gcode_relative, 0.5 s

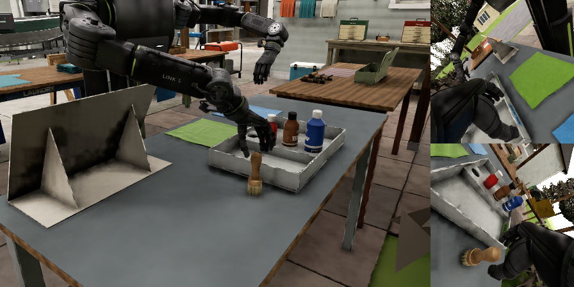R 614 -116 927, 25 -7 -97, 26 96 0, 47, tips 13 11 105, 18 71 106, 3 71 105, -11 72 102, -23 73 92. L 372 369 1005, 0 0 -100, 1 100 0, 60, tips 13 -3 104, 17 -76 105, 3 -76 105, -11 -76 102, -23 -78 91. Base. Camera 979 -810 1260, -54 76 -37, 82 58 0

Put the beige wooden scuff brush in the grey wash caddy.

T1 G91 G1 X-0.6 Y0.0 Z-24.4 A0.0 B0.0 C0.0 S45.7
T1 M100 (thumb) 0.0 -9.2 0.7
T1 M100 (index) 0.0 1.3 -0.2
T1 M100 (middle) 0.0 0.5 0.0
T1 M100 (ring) 0.0 -1.1 0.0
T1 M100 (little) 0.1 -0.9 0.1
